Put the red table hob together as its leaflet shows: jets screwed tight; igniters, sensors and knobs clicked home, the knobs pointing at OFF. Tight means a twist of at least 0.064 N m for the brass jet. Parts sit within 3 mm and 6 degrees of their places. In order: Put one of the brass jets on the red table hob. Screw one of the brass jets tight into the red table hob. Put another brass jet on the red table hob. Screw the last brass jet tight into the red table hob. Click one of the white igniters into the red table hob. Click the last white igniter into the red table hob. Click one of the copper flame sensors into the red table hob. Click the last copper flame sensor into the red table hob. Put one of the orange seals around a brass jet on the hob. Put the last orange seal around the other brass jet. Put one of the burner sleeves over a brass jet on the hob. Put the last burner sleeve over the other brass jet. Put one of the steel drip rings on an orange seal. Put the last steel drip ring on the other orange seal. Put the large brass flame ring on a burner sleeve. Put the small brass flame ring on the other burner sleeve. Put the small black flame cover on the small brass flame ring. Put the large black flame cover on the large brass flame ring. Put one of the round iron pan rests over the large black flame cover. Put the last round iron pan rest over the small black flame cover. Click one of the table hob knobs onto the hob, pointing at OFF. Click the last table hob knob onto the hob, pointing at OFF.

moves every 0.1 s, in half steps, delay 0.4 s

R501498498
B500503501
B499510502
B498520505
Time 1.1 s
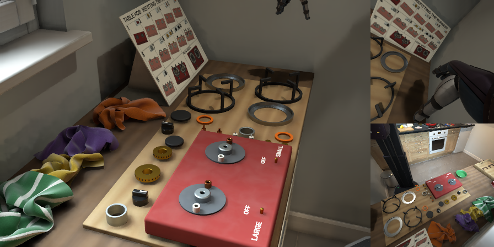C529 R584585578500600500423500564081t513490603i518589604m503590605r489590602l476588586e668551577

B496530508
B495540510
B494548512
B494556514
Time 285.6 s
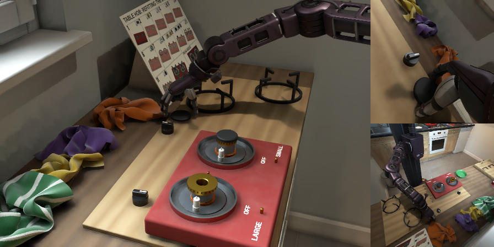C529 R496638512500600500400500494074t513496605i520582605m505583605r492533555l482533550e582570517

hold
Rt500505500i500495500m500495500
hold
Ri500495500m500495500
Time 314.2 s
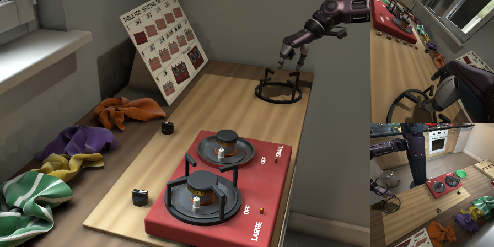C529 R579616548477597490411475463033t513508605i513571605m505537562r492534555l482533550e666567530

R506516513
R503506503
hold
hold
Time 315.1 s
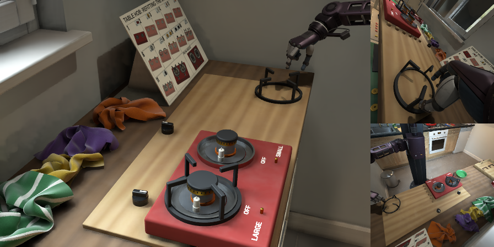C529 R587622562478597490413476458033t513508605i513571605m505536562r492534555l482533550e659571531

R499512496e498516499
R499506496e497516501
R499504497
R501502498
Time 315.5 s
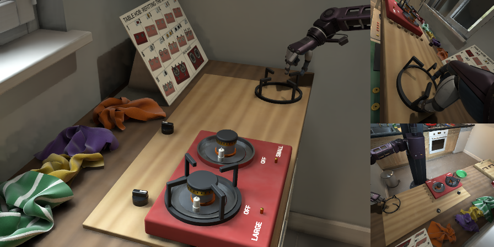C529 R587627561478597489413476457033t513508605i513571605m505536562r492534555l482533550e658573531

hold
hold
Rt500505500i500495500
hold
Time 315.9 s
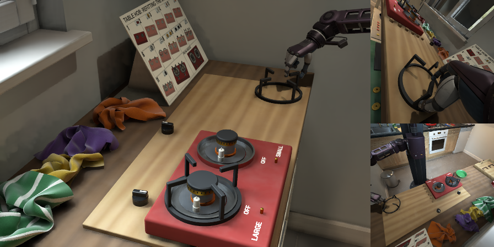C529 R587629561478597489413476457033t513508605i513571605m505536562r492534555l482533550e658576530

Rt500505500
Rt500504500i500495500
Rt500504500i500495500
Rt500499500i500495500
Rt500501500i500498500
Rt500511498i501489498m500500499r500500499l501500499
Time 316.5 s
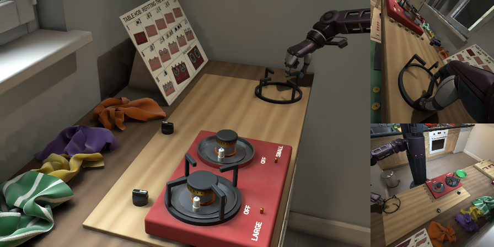C529 R587629561478597489413476457026t513513605i513566605m505536562r492534555l482533550e658576530

Rt501522495i502480494m500500497r500500497l501500498
Rt502528492i503474491
Rm500500497l501500498
Rt502528492i504473491m500500497r500500498l500500498
R501498498500500500500r500500498
Rm500500497r500500498l500500498
hold
Rm500500498r500500498l501501498
Rm500500498r500500498
hold
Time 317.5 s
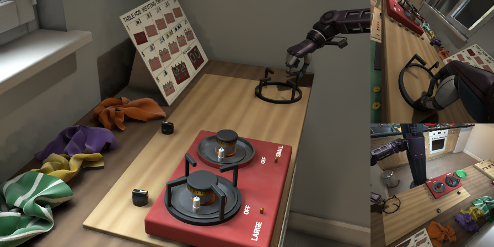C529 R587629561479597490413476457021t512515604i512562605m505537557r492533551l482533547e658576530

R499496497m500501498r500501498l500500498
hold
R499492497
R499486496
R498478493
R496472486r500501499l500501500
R493468477
R486466464
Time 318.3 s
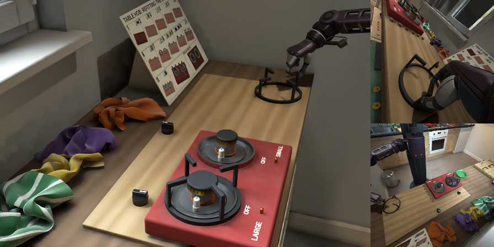C529 R587629561479597490413476457022t512515604i512562605m505538553r492534548l482534543e658576530

R480468452
R473470439
R469472427
R464470415
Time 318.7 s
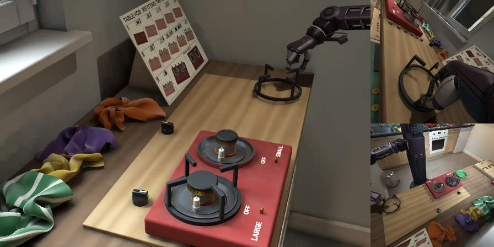C529 R586625559479597490413477457022t512515604i512562605m505538553r492535547l482534543e660574530

R458468407
R453470403497500503500e497486501
R451470403
R452468401
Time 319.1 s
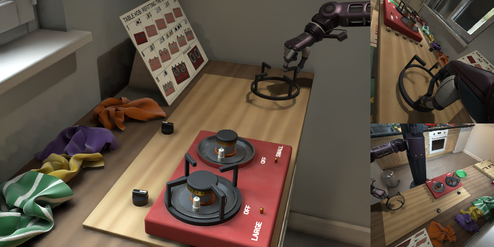C529 R581620549479597490413477457022t512515604i512562605m505538553r492535547l482535543e664572530

R456468400
R456464400
R455464397
R453464397e452472499
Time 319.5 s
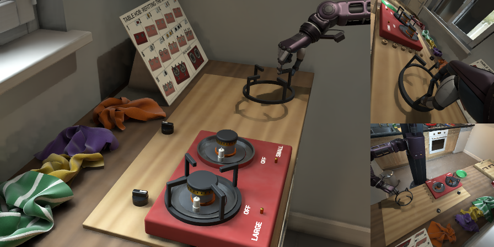C529 R572614531478597489413476457022t512515604i512562605m505538553r492535547l482535543e663569530

R453466397e446464498
R455464397e439464495
R456464400e435470492
R457464404499500504500e431468486
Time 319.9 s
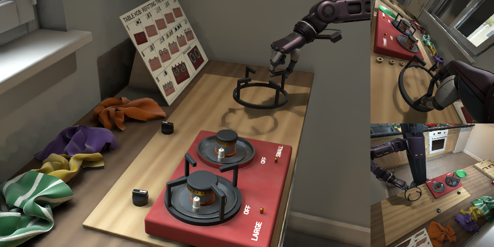C529 R562608512478597489413476457022t512515604i512562605m505538553r492535547l482535543e657567531

R458472409
R457480411
R460488416
R466494422
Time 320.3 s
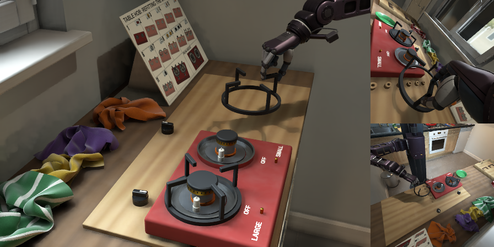C529 R553602492478597489413476457022t512515604i512562605m505538553r492535547l482535543e644560530

R472500430
R476506438
R478520449
R482536457e460520481
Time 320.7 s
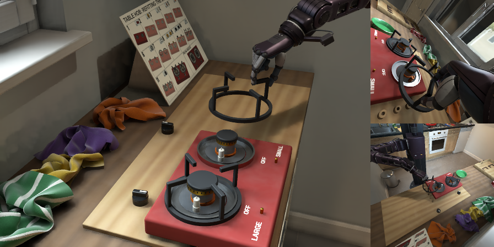C529 R544598475478597489413475457022t512515604i512562605m505538553r492535547l482535543e630555526

R486544464
R489544469
R490536478
R495528488
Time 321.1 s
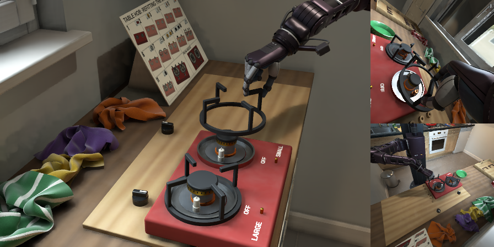C529 R539600463478597489413475457022t512515604i512562605m505538553r492535547l482535543e619556522

R498516493t501527492r499501500
hold
R501498496
hold
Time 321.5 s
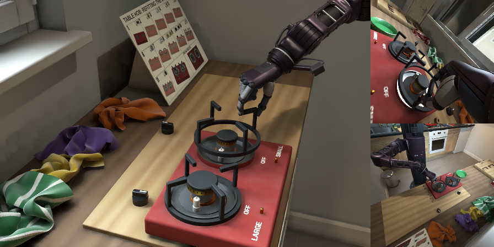C529 R536609457478597489413475457022t512515604i512562605m505538553r492535547l482535543e613561519

hold
hold
R501496498499502502500
R501498496499504502500
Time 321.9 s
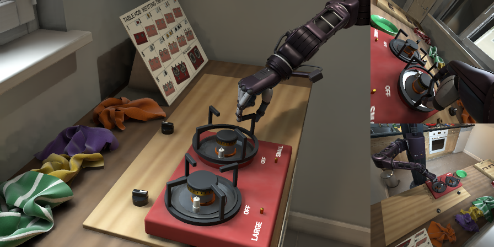C529 R536612456478597489413475457022t511515604i512562605m505538553r491536547l482535543e612564519

R500502494502506501500
R500506494
R501510496
R503510499
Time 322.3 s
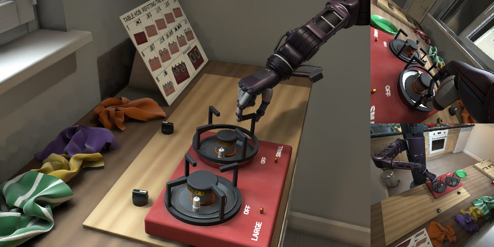C529 R536612457477597489413475458022t511515604i512562605m505538553r491536547l482535543e612564519

R503510499
R501508498
R501508498
R501508498t504527492
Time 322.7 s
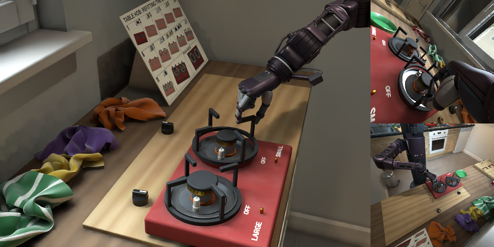C529 R535613456478597490412476460022t511515604i512562605m505538553r491536547l482535543e612565518

R501510498
R501510498
R499508496
R501504496
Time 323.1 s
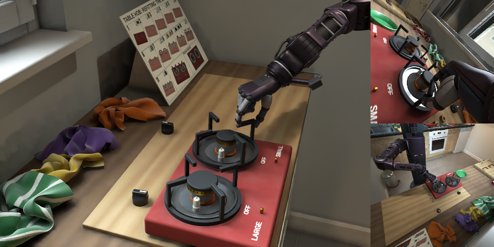C529 R535616456477597490412475460022t511515604i512562605m505538553r491536547l482535543e612567518

hold
hold
R501498498
hold
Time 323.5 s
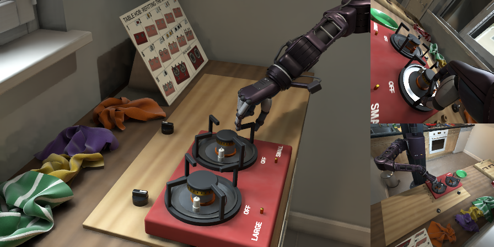C529 R535618456477597490412475460022t512515604i512562605m505538553r491536547l482535543e611569518

hold
hold
R501498498
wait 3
R501500498500500500500t502519496i503480495
R501502498t500506499i501494499
Rt500499500i500501500
R501502498t500497500i500503500
Rt500494500i500505500
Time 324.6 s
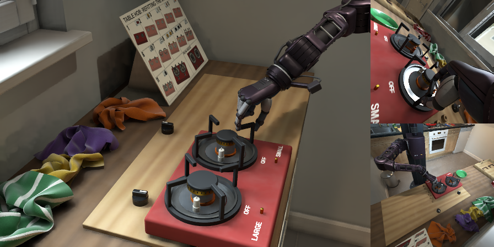C529 R535618456477597490412475460022t512515604i512562605m505538553r491536547l482535543e611569518

Ri501505500m500499504r500499504l500498502
Rt501498500i501503500m500500505r500499503l500499504
Ri501500500m500500505r500499506l500499503
Rt501501500m500500505r500499504
Rt500501500m500500504r500499504l500500501
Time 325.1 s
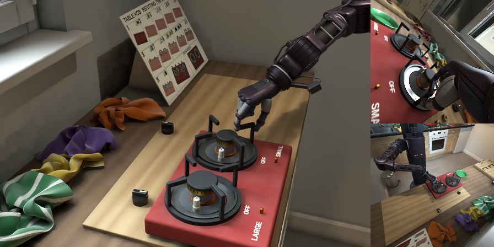C529 R535618456478597490412476460027t512512604i512566605m505538553r491536547l482535543e611569518

Rm500500504l500500501
Rm500500502r500500502
Rl501500501
Rl501500501
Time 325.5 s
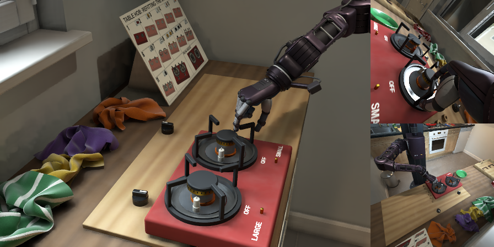C529 R535618456477597490412475460030t512510604i513568605m505537558r491534553l482533546e611569518

Rl500500501
Rl500500501
Rl500500501
R501498498t500501500i500499500l501500502
Rt500505500i500495500
hold
Rt500505500i500495500
Rt500501500i500499500
Rt501506499i501494499m500500499r500500499l500500499
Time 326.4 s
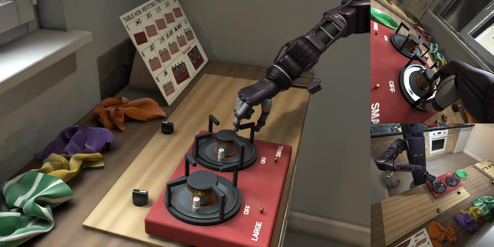C529 R535618456477597490412475460029t512511604i513567605m505537562r491534556l482533549e611569518

Rt501511498i501489498m500500497r500500497l500500498
Rt501513498i501486497
R501498498m500500497l500500498
Rt501514498i502486497m500500497r500500498l501500498
Rr500500498
Rm500500497r500500498l501500498
hold
R503496499500498500500m500500498r500500498l500500498
R504496499500494500500m500500498r500500498l500500498
R504498499500494500500
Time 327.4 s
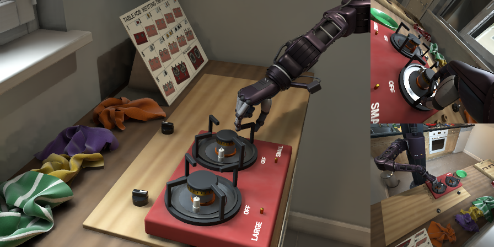C529 R535618457478597490412476460022t513515604i513563605m505537557r492534552l483533547e612569518

Rt501513498i501487498m500501498r500500498
Rt500506499i500494499m500501500r500500499
Rt500499500i500501500m500500501r500500501l500500501
Rt500497500i500502500
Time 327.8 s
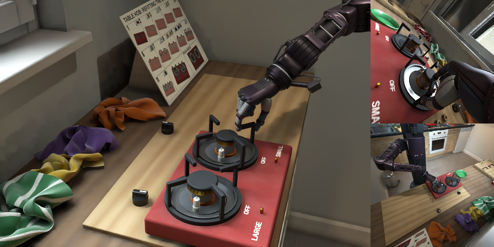C529 R536618457478597490413476458022t513515604i513563605m505537554r492533550l482533544e612568518

Rt500497500i501503500
hold
Rt500498500
Ri499501500m500499504r500500503l500500501
Rm500500505l500500503
Rm500500505
Rm500500504r500501503l500500503
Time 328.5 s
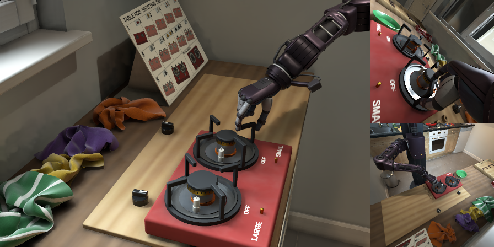C529 R536618457478597489413476457027t513512604i514567605m505537554r492533550l482533545e612568519

Rm500500503r500500502l500499502
Rl500500501
Rm500500501r500500501l500500501
hold
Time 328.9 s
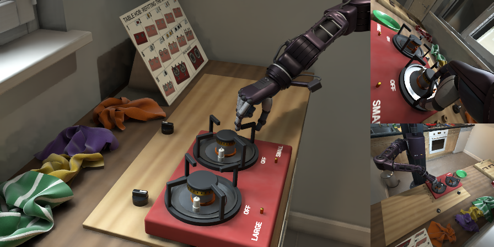C529 R536618457478597489413476457028t513511604i513567605m505537560r492533553l482533548e612568519

hold
R501494498
R501488498
R501478498
R501472498
R501468496
R499470496
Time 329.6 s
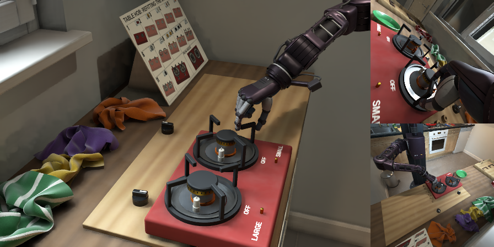C529 R536617457478597489413476457028t513511604i513567605m505537562r492534555l482533550e612567519

R499480496
hold
hold
hold
